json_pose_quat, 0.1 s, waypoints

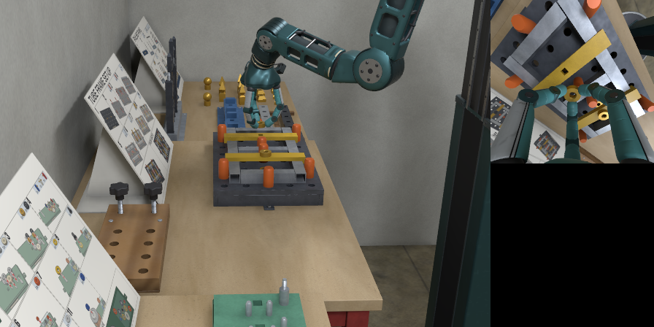R 376 -260 84, 0 0 -100, -36 93 0, 22, tips 0 -19 152, 17 10 152, -16 10 152. Base. Camera 483 1304 599, -4 -93 -37, -100 4 1
{"arm": {"position": [0.376, -0.260, 0.084], "rotation": [0.001, 0.181, -0.983, 0.000], "gripper": 0.022, "thumb": [0.000, -0.019, 0.152], "index": [0.017, 0.010, 0.152], "middle": [-0.016, 0.010, 0.152]}, "base": [0.000, 0.000, 0.000]}

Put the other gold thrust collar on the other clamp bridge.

{"arm": {"position": [0.370, -0.293, 0.062], "rotation": [-0.001, 0.174, -0.985, -0.001], "gripper": 0.007, "thumb": [0.000, -0.011, 0.149], "index": [0.007, 0.004, 0.147], "middle": [-0.006, 0.003, 0.147]}, "base": [-0.001, 0.000, 0.000]}
